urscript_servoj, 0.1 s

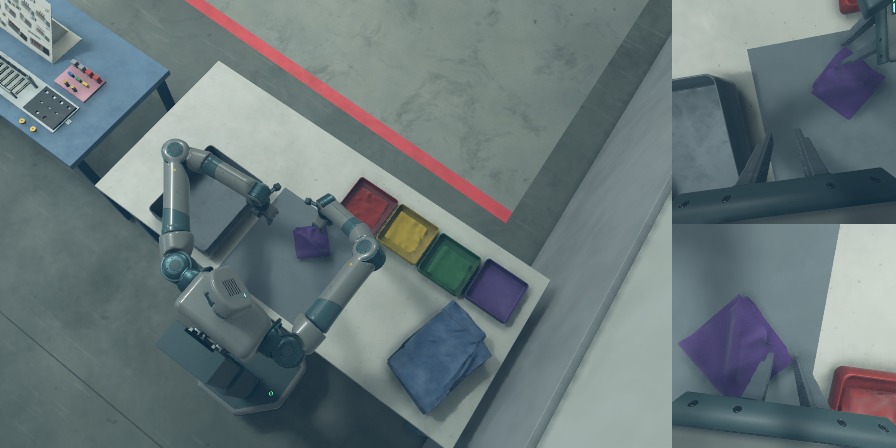R joints 96 7 -123 83 103 -60 -18, 618 3 814, -3 0 -100, 100 -2 -3, 36. L joints 95 46 -98 130 90 -84 82, 463 199 947, 0 0 -100, -3 -100 0, 40. Torso joints 702. Base. Camera -34 -400 2976, 30 16 -94, 58 -81 5
servoj([1.6711, 0.1222, -2.1427, 1.4507, 1.7899, -1.0438, -0.3212]) # right
rq_move(183) # right
servoj([1.6592, 0.8113, -1.7117, 2.2731, 1.5637, -1.4717, 1.4303]) # left
rq_move(175) # left
set_torso([0.702])
set_base([0.000, 0.000, 0.0000])

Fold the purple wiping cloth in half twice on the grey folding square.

servoj([1.6522, 0.1192, -2.1306, 1.4149, 1.8251, -1.0719, -0.3643]) # right
rq_move(191) # right
set_base([0.000, 0.000, 0.0004])
